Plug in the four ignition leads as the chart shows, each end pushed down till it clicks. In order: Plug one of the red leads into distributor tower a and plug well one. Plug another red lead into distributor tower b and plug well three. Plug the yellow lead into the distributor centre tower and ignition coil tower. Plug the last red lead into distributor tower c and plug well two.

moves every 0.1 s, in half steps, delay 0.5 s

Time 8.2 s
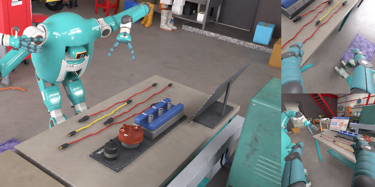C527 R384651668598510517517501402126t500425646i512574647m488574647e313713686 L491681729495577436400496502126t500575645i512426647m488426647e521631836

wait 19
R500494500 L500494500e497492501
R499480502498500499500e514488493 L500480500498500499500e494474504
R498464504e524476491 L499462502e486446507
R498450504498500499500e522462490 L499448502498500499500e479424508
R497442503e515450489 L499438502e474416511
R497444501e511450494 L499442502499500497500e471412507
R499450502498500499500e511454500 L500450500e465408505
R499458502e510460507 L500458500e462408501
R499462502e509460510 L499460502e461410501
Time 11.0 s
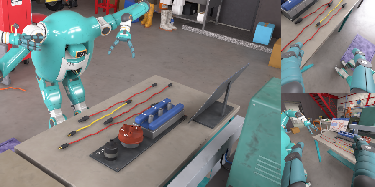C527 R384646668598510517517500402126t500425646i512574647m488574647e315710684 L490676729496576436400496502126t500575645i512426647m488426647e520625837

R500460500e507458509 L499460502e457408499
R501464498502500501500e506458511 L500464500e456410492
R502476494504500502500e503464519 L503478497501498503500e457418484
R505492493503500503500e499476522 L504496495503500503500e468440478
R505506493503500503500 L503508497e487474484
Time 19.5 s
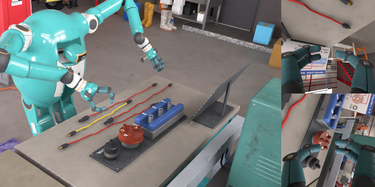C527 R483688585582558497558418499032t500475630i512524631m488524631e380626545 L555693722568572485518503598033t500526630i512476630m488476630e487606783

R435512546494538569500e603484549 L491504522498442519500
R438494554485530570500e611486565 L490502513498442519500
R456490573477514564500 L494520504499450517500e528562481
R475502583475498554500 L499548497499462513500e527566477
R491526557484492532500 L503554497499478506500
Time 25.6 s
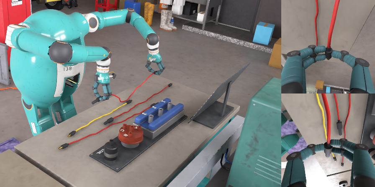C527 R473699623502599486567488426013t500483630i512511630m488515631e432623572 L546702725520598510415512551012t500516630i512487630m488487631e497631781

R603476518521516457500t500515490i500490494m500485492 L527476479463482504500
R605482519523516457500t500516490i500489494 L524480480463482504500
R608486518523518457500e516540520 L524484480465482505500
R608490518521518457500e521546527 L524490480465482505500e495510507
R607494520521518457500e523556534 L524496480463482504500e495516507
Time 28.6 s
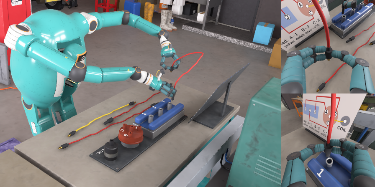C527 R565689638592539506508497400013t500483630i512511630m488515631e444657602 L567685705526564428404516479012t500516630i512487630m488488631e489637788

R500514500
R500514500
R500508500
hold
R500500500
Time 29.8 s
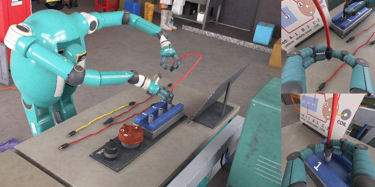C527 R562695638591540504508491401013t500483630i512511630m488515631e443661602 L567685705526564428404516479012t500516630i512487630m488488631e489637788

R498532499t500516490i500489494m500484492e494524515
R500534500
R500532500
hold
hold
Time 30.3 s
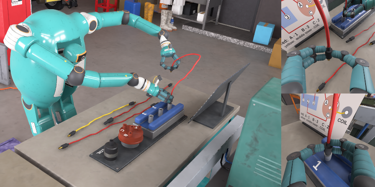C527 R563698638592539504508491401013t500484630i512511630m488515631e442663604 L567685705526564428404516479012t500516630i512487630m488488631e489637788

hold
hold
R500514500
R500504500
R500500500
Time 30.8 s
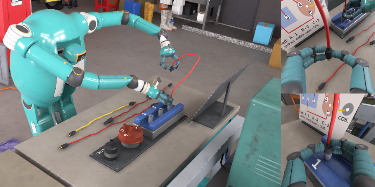C527 R562701638592539504509491401013t500484629i512511630m488516631e441666606 L567686705526564428404516479012t500516630i512487630m488488631e489637788

hold
hold
R499500502
Rt500513493i500491496m500487494
Rt500512493i500492496m500488494
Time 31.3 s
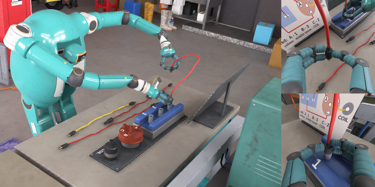C527 R562701638592540504508491401013t500484630i512511630m488515632e442665606 L567686706526564428404516479012t500516630i512487630m488488631e490637788

hold
Rt500509495i500495497m500491495
R499504502t500501498i500503499m500499497
Rt500493500i500511501m500507499
R500506500t500491501i500512501m500509499
Rt500490502i500511501m500509500
Rt500495500i500506500m500505500 Lt500491496i500508495
R500500500t500499499i500502500
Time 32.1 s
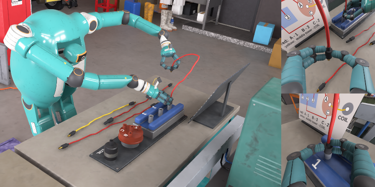C527 R562701637592540504508491401013t500484630i512512630m488515632e441666605 L567685705527564428404516479012t500516630i512487630m488488631e489637788

R498498499m500499500
R483488499m500499500 L490502487497500501500
R460480498 L475502467497502501500
R433470495498498504500e467506425 L459500443496504500500
R407460495499496508500e460494411 L445498424493504501500
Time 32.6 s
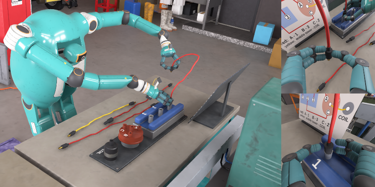C527 R562702638592540504508491401034t500474630i512525631m488525631e441666606 L567685705527564428404516479012t500516630i512487630m488488631e489637788

R393464487495496517500e458478406 L437500414492504503500
R387472475490492524500e461460409 L434500411492504503500
R389482459487490531500e460446411 L435502409489506504500
R394490444487488536500e457434417 L436500410490506502500
R398498433485486539500e454428424 L439502409492504503500
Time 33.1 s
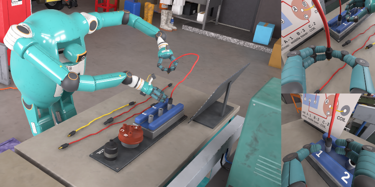C527 R551696637591541504509490401032t500475629i512525631m488524631e437667596 L561685696525562425403515480012t500516630i512488629m488488630e490636788

R403500426485486541500e450426433 L441500405492504503500t500490494
R405502422485486541500e449430441 L444500402489506504500t500490495m500510494
R406504420485488541500e450434450 L448502402489506504500i500507496
R408506421485488541500e450442459 L454502400492504503500
R408504421485486541500e451446466 L458498395493504501500
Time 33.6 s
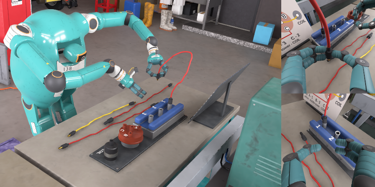C527 R521691627577563506520484403032t500475629i512525631m488524631e426657572 L544685671520556419402511483012t500516630i512488629m488488630e495636783

R408508419485486541500e453454473 L463500393492504503500
R408512419485486541500e456462477 L468502393492504503500
R410512420485486541500e460466483 L472498392490504502500
R411516418484488543500 L474504393492504503500t500490494
R414516417483488540500 L477502390493504501500
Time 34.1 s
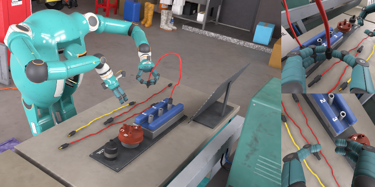C527 R495692606549587502539480410032t500475629i512525631m488524631e412639556 L529684644514549414401507487012t500516630i512488629m488488630e504650769

R413520419483486540500 L480508389493504501500t500488493i500509495m500512493
R413524419483486540500 L486510390t500487492i500510494m500513492
R415526420485488541500 L492514392496502500500t500486492
R416538423485488539500e481498494 L499520391
R420550429485490535500 L505526391
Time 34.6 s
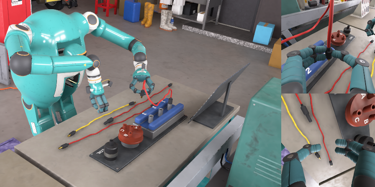C527 R470696583515599491556484419032t500475629i512525631m488524631e399630550 L521684614509542410400503491012t500516630i512488629m488488630e509668744

R437554445487492525500 L507522407
R457550462493494517500 L506512431
R477534482 L505508463
R493514495 L504504486
R498502499497500501500 Lt500490494i500508495m500511493
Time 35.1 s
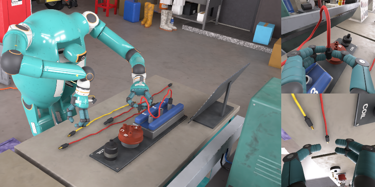C527 R446704561481595476569496428032t500475629i512525631m488524631e391628547 L519688583507539408400502494011t500516630i512488629m488488630e508674714

Lt500490495i500507496m500510494
R502500501500500500500
hold
L501502503498500499500
L501506503492500499500
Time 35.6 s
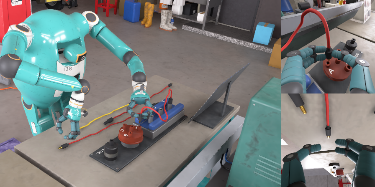C527 R437713554472592471572500431032t500475629i512525631m488524631e389632547 L520691570507539408400502494011t500516630i512488629m488488630e505672698

L500510504486500496500e494516515
L500514504483500493500e491520516
L502514505483500493500e490520513
L500516504491500496500e492516508
L499516502e495508502
L498514499e496504498
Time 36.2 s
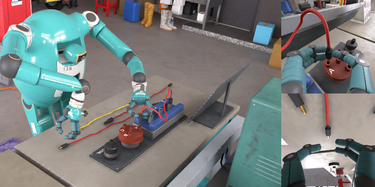C527 R437713554472591471572500431032t500475629i512525631m488524631e389632547 L520691571507537407400503493012t500516630i512488629m488488630e505674699

L498512499e498502499
L500512500e498502499
L500510500e498502499
hold
L500504500
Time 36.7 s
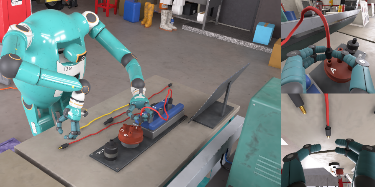C527 R437713554472591471572500431032t500475629i512525631m488524631e389632547 L520695572509527404400506493012t500516630i512488629m488488630e502678702

hold
Lt500489494
L500504500t500487492i500509495m500512493
L500512500t500486491i500510494m500513492
R500500500 L500522500
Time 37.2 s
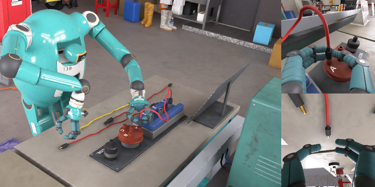C527 R437713554472591471572500431032t500475629i512525631m488524631e389632547 L520697571509527404400507493012t500516630i512488629m488488630e502678702

L502530501
R500500500 L501532503
L501530503
hold
hold
L501510503
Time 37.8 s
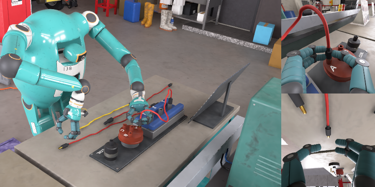C527 R437713554472591471572500431032t500475629i512525631m488524631e389632547 L520699571509526404400506493012t500516630i512488629m488488630e502678701

L501502503
L501500503
L501498503
hold
hold
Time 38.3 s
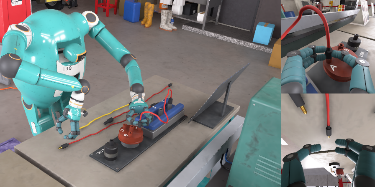C527 R437713554472591471572500431032t500475629i512525631m488524631e389632547 L520701571508525404400507493012t500516630i512488629m488488630e502678701

hold
hold
L501502503t500493496i500505497m500507496
L501504503t500500499i500501500m500501500
Lt500502500i500499500m500499500
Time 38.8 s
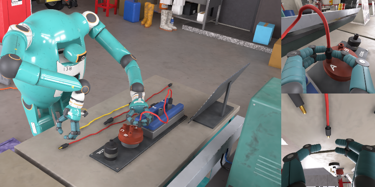C527 R437713554472591471572500431032t500475629i512525631m488524631e389632547 L520701571508527404400506493011t500516630i512488629m488488630e502679701

Lt500503500i500497500m500497500
Lt500504500i500496500m500495500
Lt500507500i500491500m500490500
Lt500507500i500491501m500490500
L499494502
L498484521t500502499
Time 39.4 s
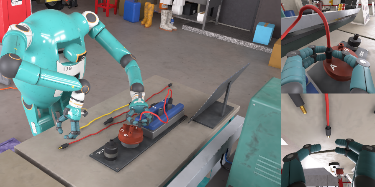C527 R437713554472591471572500431032t500475629i512525631m488524631e389632547 L520701571509527404400507493014t500518630i512487630m488488631e502679701

L496476546t500500499
L494468576505500498500e513510575
L491460596511502496500e523494593
L491462607518506493500e530472598
L492472610527510488500
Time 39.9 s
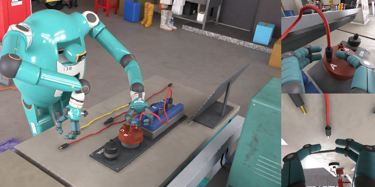C527 R437713554472591471572500431032t500475629i512525631m488524631e389632547 L520700572508527404400506493032t500526630i512477630m488477631e502679702

L494482611538512483500
L494492611547514481500
L496498607553516479500
L497504603555516478500
L503508599557516479500
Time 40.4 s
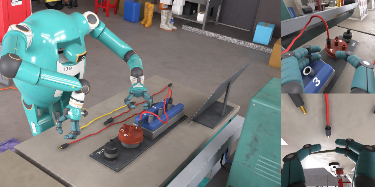C527 R437713554472591471572500431032t500475629i512525631m488524631e389632547 L518691596508536407401512496032t500526629i512476630m488476631e505679722

L510510593557516479500
L518512584557518479500
L529514575557518479500
L544518565556516476500e514454471
L554522556556514476500
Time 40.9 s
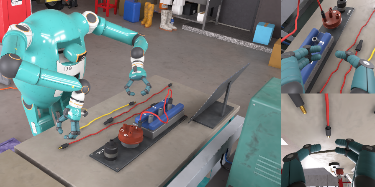C527 R437713554472591471572500431032t500475629i512525631m488524631e389632547 L517691625509572431405528516033t500526629i512476630m488476631e514658740

L564526549557514479500
L566530544555516478500
L564546545553514479500
L555562545548512479500
L534562536532508486500
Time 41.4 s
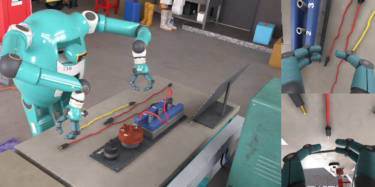C527 R437713554472591471572500431032t500475629i512525631m488524631e389632547 L525696647520594473416531545033t500526629i512476630m488476631e518643739

L515548522517506492500
L504528511
hold
hold
hold
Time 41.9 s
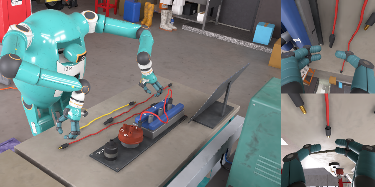C527 R437713554472591471572500431032t500475629i512525631m488524631e389632547 L541708661537592515428518567033t500526629i512476630m488476631e520642727

R506524502 L499516497
R509548504500502500500 L500530496501498498500
R507558503 L501542494
R504550502 L501542494
R501534503 L499540497e497514492
R500520500 L500532500
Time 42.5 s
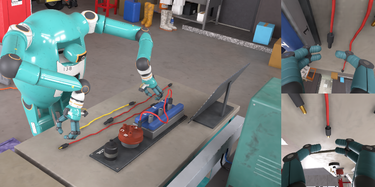C527 R437713554472591471572500431032t500475629i512525631m488524631e389632547 L542713663539590518429517569033t500526629i512476630m488476631e519645726

R500512500 L500522500
R500508500 L499518502
R500504500 L500510500
L500508500
hold
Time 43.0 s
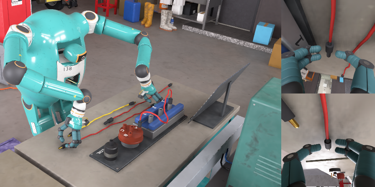C527 R439725555471591471571500430032t500475629i512525631m488524631e393640548 L542723662540590519429517568033t500526629i512476630m488476631e518650723

hold
Rt500504500i500496500m500496500 Lt500495501i500504500m500504500
R498502499i500495500m500495500 L498502499i500505500m500505500
Rt500504500m500495500 L498504499t500495501m500505500
R498504499t500503500i500495500m500495500 L500504500i500505500m500505500
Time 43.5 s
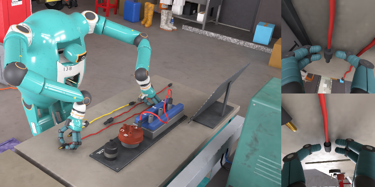C527 R439727555472591471571500430032t500475629i512524630m488524631e393640548 L542727662540590518429517568032t500525629i512476630m488476631e518652722

R500504500i500496501m500495500 L500506500t500498500i500505500m500505500
Rt500503500i500496501m500495500 Li500505500m500505500
R500504500t500503500i500496501m500495500 Lt500503501i500505500m500501500
Rt500504500i500496501m500495500 L500506500t500499499i500502499m500502498
Rt500504500i500496501m500495500 Lt500493496i500505497m500506496
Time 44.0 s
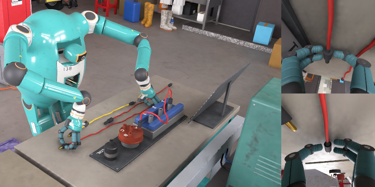C527 R439727555472591471571500430024t500479629i512520630m488519631e393641548 L542728662540590519429517568023t500520629i512481630m488480631e518652722

Rt500499500m500499500 Lt500487493i500509495m500510494
Ri500496501m500500499 Lt500487493i500510495m500510495
Rt500503498i500500501m500497498 Lt500487494i500511496m500512495
Rt500510495i500496498m500493496
Rt500515491i500493496m500489494
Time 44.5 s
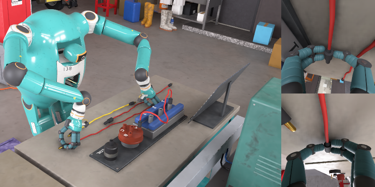C527 R439727555472591471571500430014t500483630i512514629m488513631e393641548 L542728661540590518429518568019t500520628i512485630m488484630e518652722

Rt500515491i500490495m500487493
hold
Rm500486493
hold
hold
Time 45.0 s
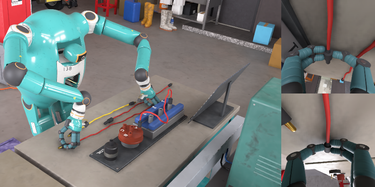C527 R439727555472591471571500430012t500484629i512512629m488512631e393641548 L542728661540590518429518568015t500517628i512485629m488484630e518652722

R503482503501500498500 L495480496496496500500
R508458508503502493500 L489452491491494501500
R516426513506504487500t500513492m500487493e482452492 L484416482485490500500t500489494i500510495
R519410517509504484500t500510494i500492495m500489494e476444494 L475402478478484501500t500492496i500507497m500509496
R525408513514506478500e462446492 L465406474467478501500t500491496i500508497
R529416508520510469500 L457422473460474502500i500507497m500508496
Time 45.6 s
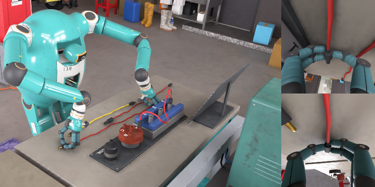C527 R439727555472591471571500430011t500484629i512512629m488513631e393641548 L542728661540590518429518568015t500517628i512485629m488485630e518652722

R531430504522512464500 L454440471457472503500i500508496m500509496
R532440501521510461500t500511494 L456446470458472502500t500489494i500509495m500510495
R531452498523510462500t500510494 L457456473458472502500t500491495i500508496m500508496
R532460496523512462500 L458462471456472501500
R533464494523512462500 L463466469455472503500
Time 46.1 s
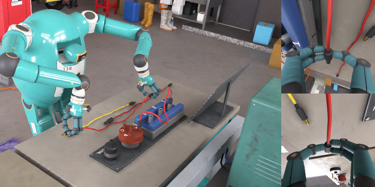C527 R443708558484596478569495427011t500484629i512512630m488512631e386629546 L536707656538592506421529554015t500518628i512485630m488485630e519644727

R535468493522510459500 L467468466455472503500e496514505
R541474489522512459500t500510495 L471474461456472501500
R545480487521512461500 L474478459456472501500
R548486484521510461500t500511494 L478484454455472503500
R552490481522510459500t500510495 L484486450455472503500
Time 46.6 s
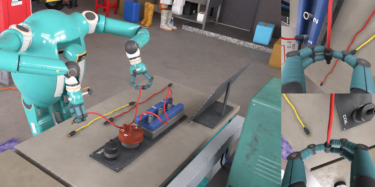C527 R453693559517599499558489419011t500484629i512512630m488512631e371623545 L524693648539589478411543517015t500518628i512486630m488485630e519644734

R556494481522512459500t500511494i500491494 L488488447458472502500
R561496480521512461500 L491490446456470501500
R570502484521512461500t500512493i500490493m500488493e519546497 L499496441456470501500e479554458
R578508490521510461500t500514492i500489493m500487493 L510500437456472501500t500489495i500509496m500510496e475554457
R588514503519510467500i500488492m500486492 L529506428459474500500t500490495i500508496
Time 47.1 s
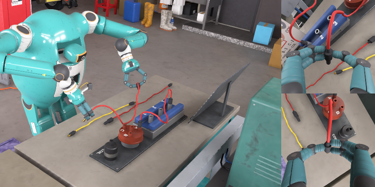C527 R465685557552585514545488411011t500484629i512512630m488512631e361625546 L517685637547575454412540475015t500518628i512486630m488485630e517652732

R594524514515508474500 L548518423462476501500t500489494i500509495m500511496e458572456
R598524520511506479500 L568522422468480499500t500487493i500511494m500512495e449576456
R593526522507506483500 L578528429476484501500t500486492i500512493m500513494e457554458
R574518521 L566522443485492500500
R552510516 L547512461
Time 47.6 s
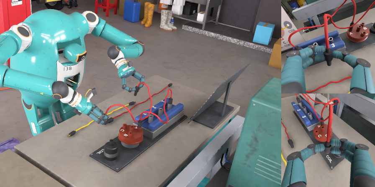C527 R484684553579556523532493405011t500484629i512512630m488513631e365637545 L516682620560554441423520440014t500517628i512487630m488485630e513666721

R527504507501500498500t500513493i500489493m500487493 L526506481
Rt500510495i500492495m500490495 Lt500487493i500511494m500512495
R498502499i500492494 Lt500490495i500508495m500509496
hold
hold
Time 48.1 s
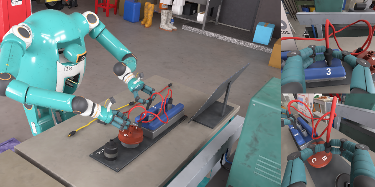C527 R508689558589540523526498403011t500484630i512512630m488512631e383653548 L533687601569540440434502425014t500517629i512487631m488486630e503680709

hold
hold
R501500498
hold
hold
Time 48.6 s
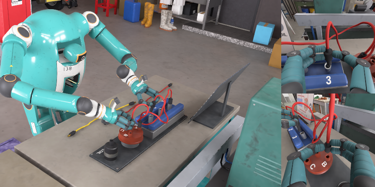C527 R512690558589539523526498403011t500484630i512512630m488512631e386655550 L536688599570539440434502425014t500517629i512487631m488486630e503680707

hold
R497512503492500503500 L497504501498498488500e487518501
R495520507487500505500 L496508500496498479500e472534505
R496514505490500502500 L495512502496500474500t500489494i500509494m500510496e473536508
R499506502 L495508502495502476500t500490494m500509496e473532508
